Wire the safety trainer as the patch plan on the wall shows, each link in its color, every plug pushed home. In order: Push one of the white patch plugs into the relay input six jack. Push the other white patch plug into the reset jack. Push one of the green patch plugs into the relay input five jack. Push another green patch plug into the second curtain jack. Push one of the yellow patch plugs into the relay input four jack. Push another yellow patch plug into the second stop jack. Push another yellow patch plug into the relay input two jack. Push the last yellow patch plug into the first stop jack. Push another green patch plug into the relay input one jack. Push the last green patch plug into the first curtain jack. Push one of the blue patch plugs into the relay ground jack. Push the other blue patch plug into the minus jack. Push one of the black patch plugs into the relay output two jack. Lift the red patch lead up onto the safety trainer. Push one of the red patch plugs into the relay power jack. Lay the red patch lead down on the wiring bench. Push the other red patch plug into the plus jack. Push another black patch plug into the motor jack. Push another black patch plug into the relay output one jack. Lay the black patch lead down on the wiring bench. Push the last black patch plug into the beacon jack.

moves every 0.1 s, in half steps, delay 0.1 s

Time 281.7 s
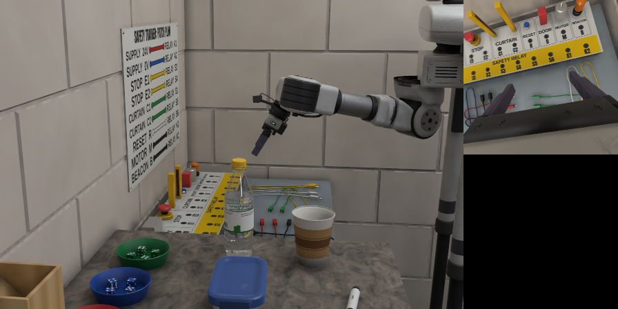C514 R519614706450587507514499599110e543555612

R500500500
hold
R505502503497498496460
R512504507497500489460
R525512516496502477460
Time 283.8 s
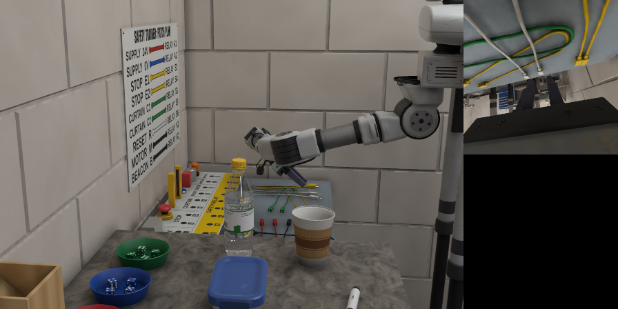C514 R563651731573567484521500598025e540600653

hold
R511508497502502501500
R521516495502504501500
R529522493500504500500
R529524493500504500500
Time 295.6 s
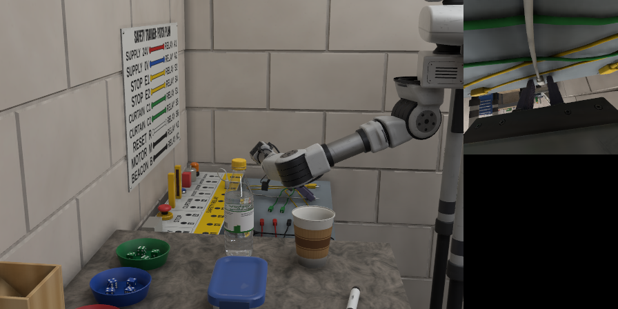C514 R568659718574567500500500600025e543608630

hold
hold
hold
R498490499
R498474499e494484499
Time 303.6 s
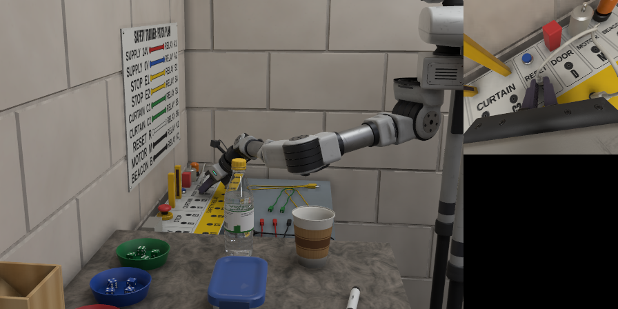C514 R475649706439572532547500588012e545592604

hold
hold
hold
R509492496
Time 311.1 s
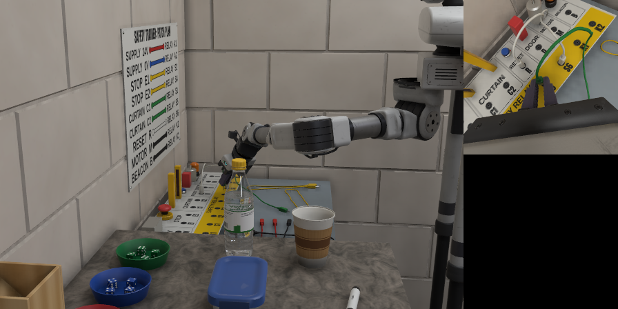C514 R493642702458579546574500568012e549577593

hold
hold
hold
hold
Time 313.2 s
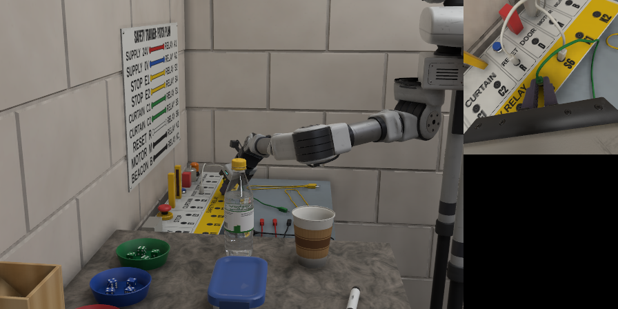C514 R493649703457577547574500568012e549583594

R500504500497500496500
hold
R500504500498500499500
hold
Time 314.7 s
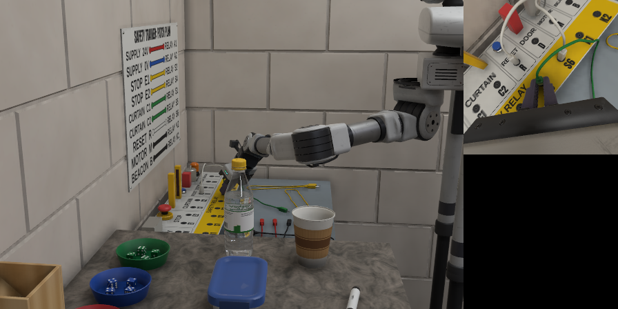C514 R493649703458578546574500568017e549583594

hold
R502496496498500499500
R510486490
R520466481496500495500
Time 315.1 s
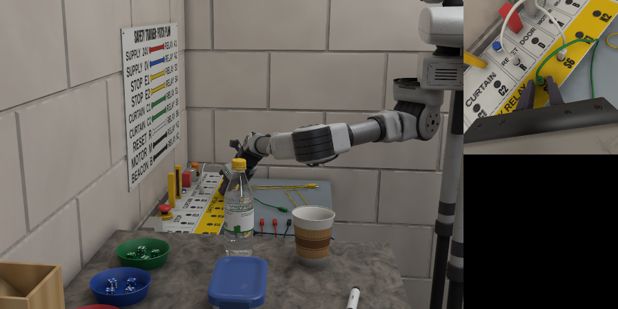C514 R493648703458578546574500568025e549582594

R531444476491500491500
R542424477478500481500
R554410484460500464500e483380543
R564414492446500450500e468380587
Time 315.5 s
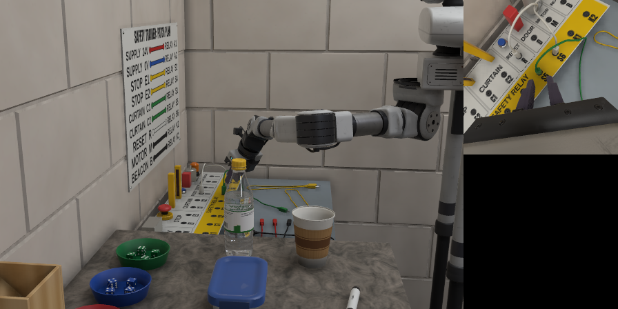C514 R500636698465586538573500568025e550572591

R570438497439500441500e462412611
R570468497437500440500e459450628
R567490498435500439500e460482635
R569508499435500439500e462510639
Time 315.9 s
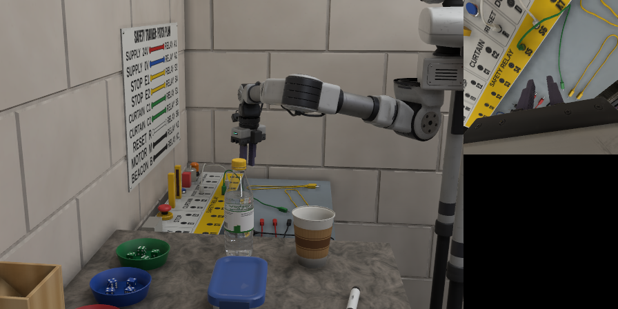C514 R514625697502600498573500568025e544554611

R571528500435500439500e467538639
R566552500438500443500e478544641
R562580500443500446500e489552636
R551590498455500457500e496560614
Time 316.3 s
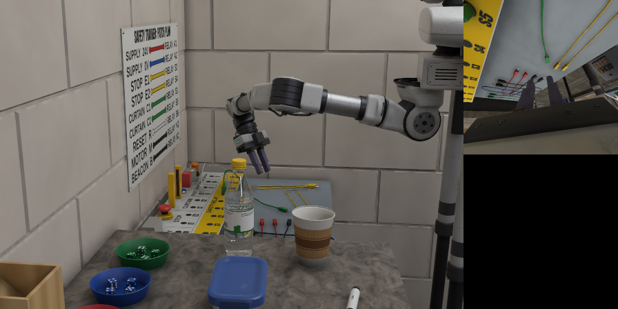C514 R527632697540581457573500568025e537559638

R540586494468500471500e499570577
R527570492481500485500e500558541
R516552491490500492500
R507530495
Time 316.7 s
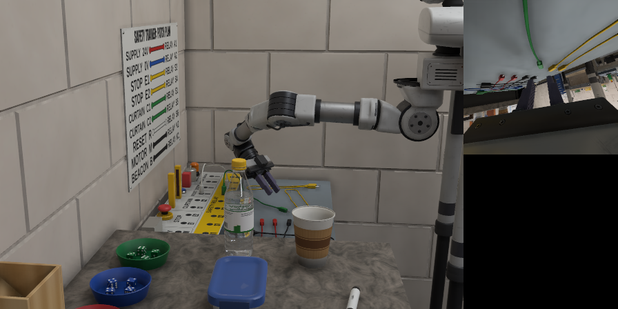C514 R534648696554562443573500568025e537571655

R504514497
hold
hold
hold
R508508490
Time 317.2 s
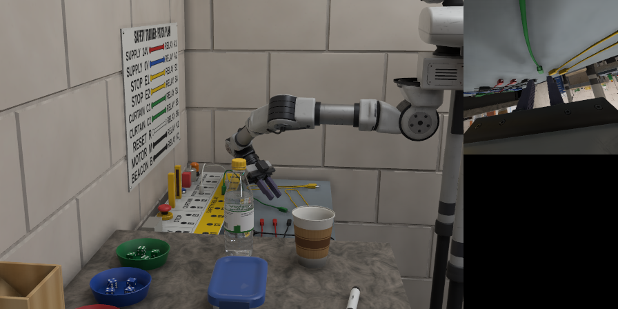C514 R535651695554561442573500568025e537574656

R517518482
R524526477
R525528479
R519526483
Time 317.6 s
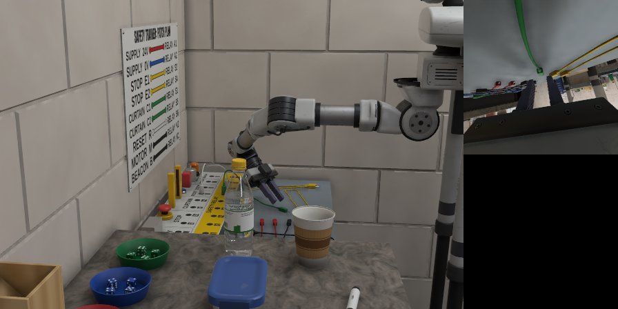C514 R538654692554561442573500568025e537575653

R513522489
R508514493
R505508496
hold
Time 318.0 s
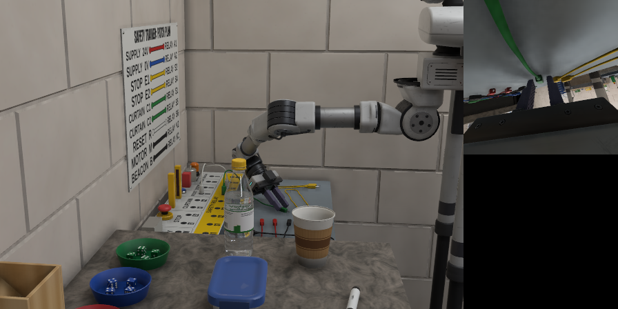C514 R541659690554561442573500568025e536577650

hold
hold
R500500500500500500475
hold
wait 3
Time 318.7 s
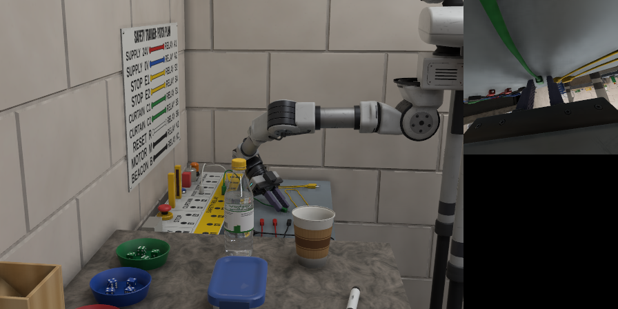C514 R541659689554561442573500568021e536577650

hold
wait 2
R498492499
R498476499
R493454501503498504500e500462488
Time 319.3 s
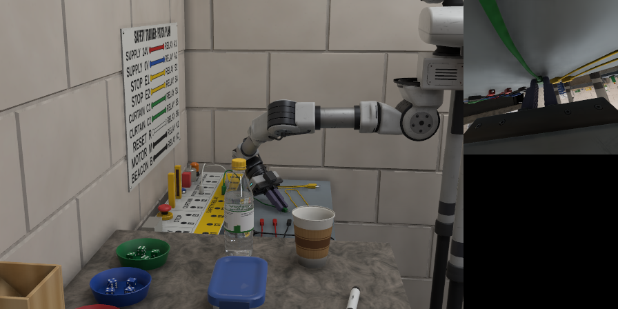C514 R541658689554561442573500568012e536577650

R487434499508496507500e500442479
R469416499515490515500
R447402496523484524500
R427400496531478535500e517408418
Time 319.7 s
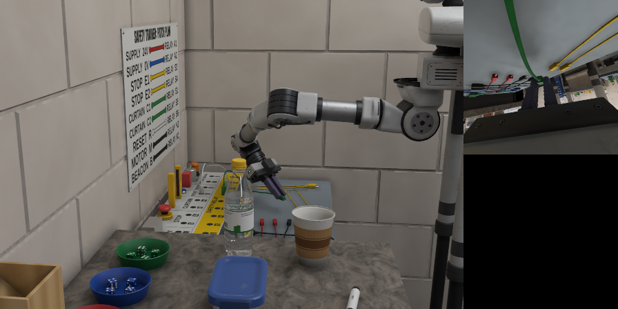C514 R538646689552567447571500570012e536566645

R416408499538476544500e527408414
R410426501539474549500e528436408
R407442499537472552500e527464405
R405458498534470555500e524492406
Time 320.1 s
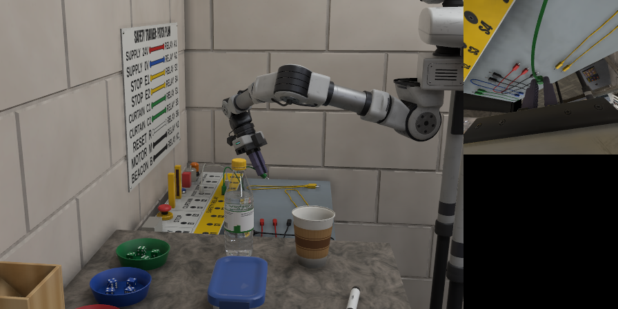C514 R522628689536590474559500581012e541550627

R405470498533472557500e524500415
R407480499529472559500e520514426
R404486500526472560500e519510440
R402500501523472563500
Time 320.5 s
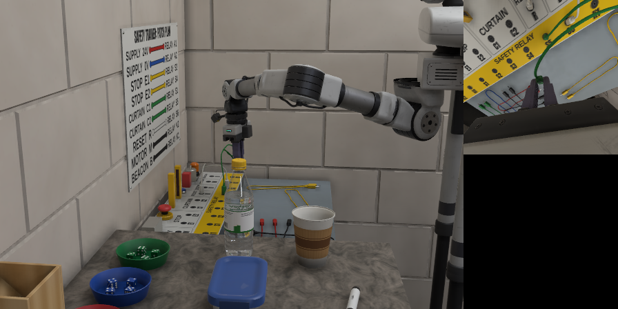C514 R503621689500600500541500591012e545549610

R397516501520472563500
R400542500516474561500
R405570498513476555500e485534510
R427586501508482543500
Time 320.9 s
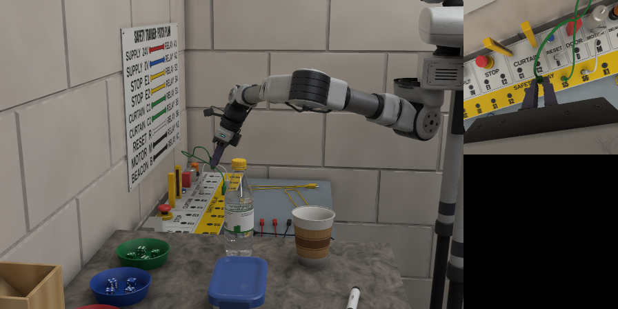C514 R482623689458590509522500598012e547551604

R458584502503490527500
R486570501502496513500
R498552499e492530507
R501532498
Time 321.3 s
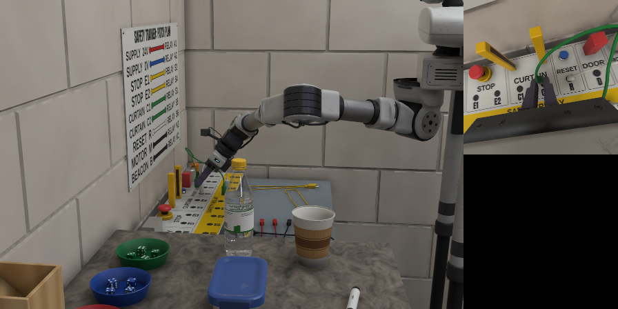C514 R472639689439579509513500599012e544561607

hold
R502504501
hold
hold
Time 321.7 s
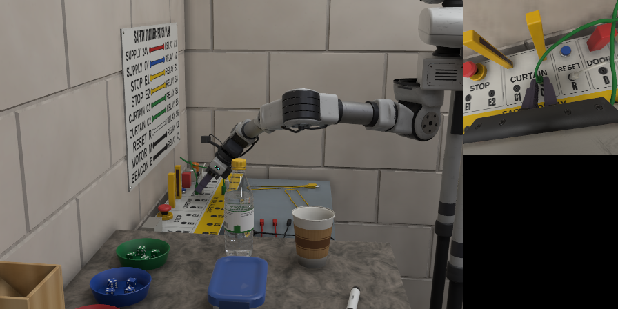C514 R472643688439579508513500599012e543563607

R501504503
R500508504
R500510504
R501510503
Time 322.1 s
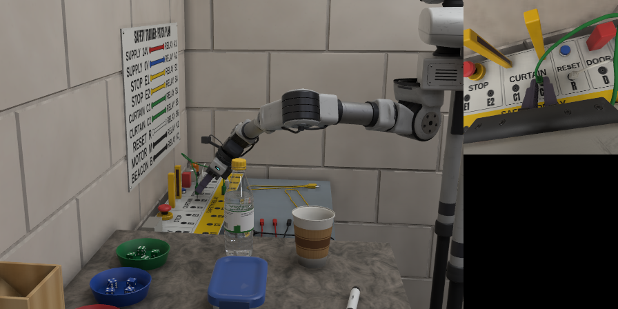C514 R472644689439579508513500599012e543563608

R500510500
R501512498
R500516500
R500518500
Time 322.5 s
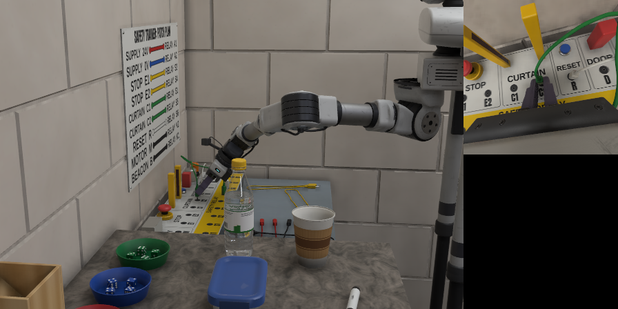C514 R473645689439579508513500599012e543565608

R500516500
R499516502
R499520502
R499522502
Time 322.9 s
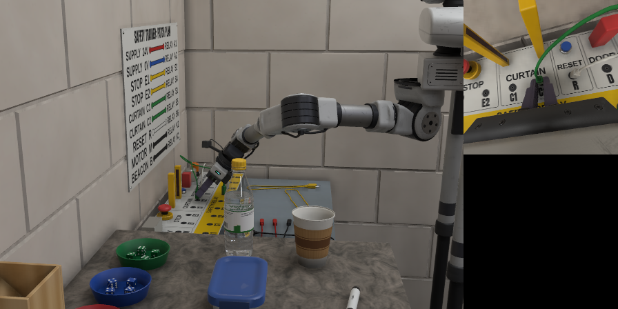C514 R473647689438578508513500599012e542566608

R500524500
R500524500
R500528500
R502534501e496510507
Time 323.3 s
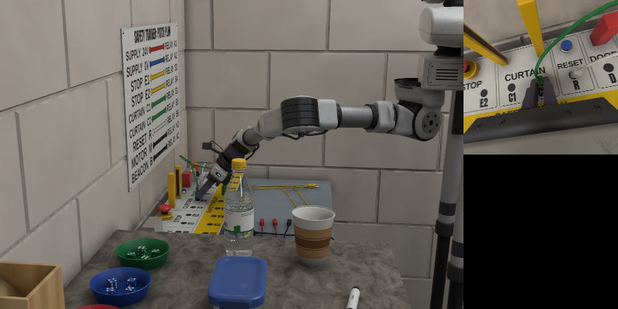C514 R473648689438578508513500599012e542568608

R497504501501500498500
R499504502499500497500
hold
hold
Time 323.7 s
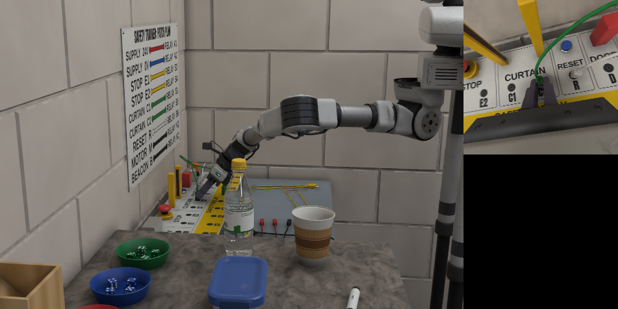C514 R473648689438578508513500599012e542567608

hold
hold
R500502500500500500500
hold
hold
hold
R500500500
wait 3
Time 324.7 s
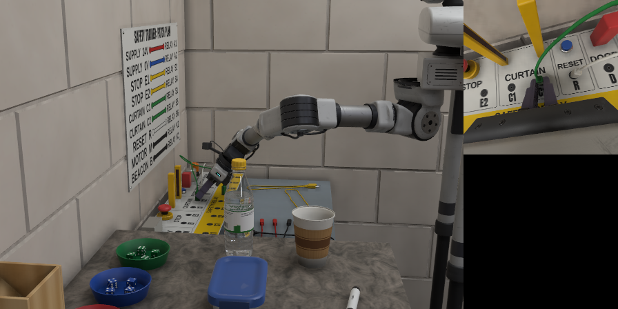C514 R473648689438578508513500599012e542567608

R500500500500500500515
R500500500500500500514
hold
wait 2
R505494498501500498500
